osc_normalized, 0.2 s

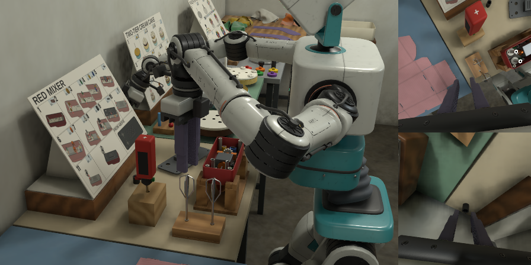R 756 -196 869, 49 25 -83, -45 89 0, 33. L 348 331 1048, 0 0 -100, -35 -94 0, 30. Base. Camera 114 1247 1549, 20 -89 -41, -97 -23 1

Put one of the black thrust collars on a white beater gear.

[0.001, -0.004, -0.001, 0.000, 0.000, 0.000, 0.49, 0.000, 0.000, 0.000, 0.000, 0.000, 0.000, 0.53, 0.000, 0.000, 0.000]
